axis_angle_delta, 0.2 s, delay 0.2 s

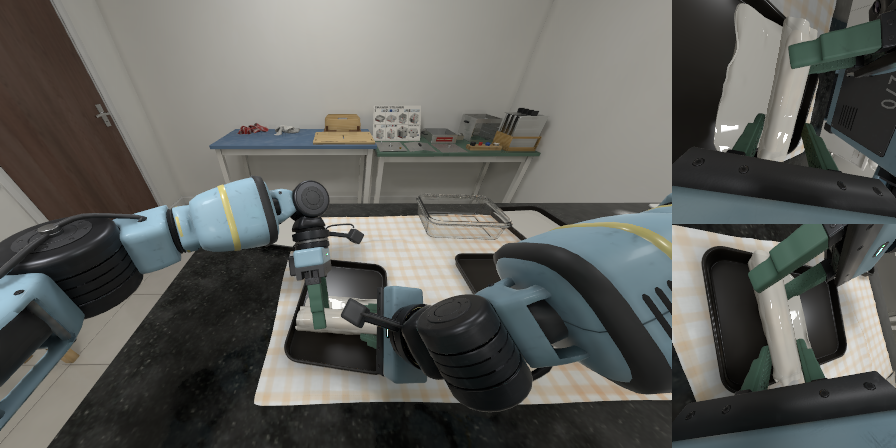R 432 -57 38, 57 31 -76, 81 -7 58, 35. L 446 26 39, -65 -15 -75, -76 8 64, 52. Base. Head 0 35. Camera 210 0 405, 82 0 -57, 0 -100 0

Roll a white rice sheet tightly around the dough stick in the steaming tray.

right position: 0.2 0.0 -0.1; rotation: 0.00 1.00 -0.01 5.1; gripper: 3.2
left position: 0.9 0.3 1.0; rotation: -0.01 -1.00 0.03 2.1
base: 0.0 0.0 0.0
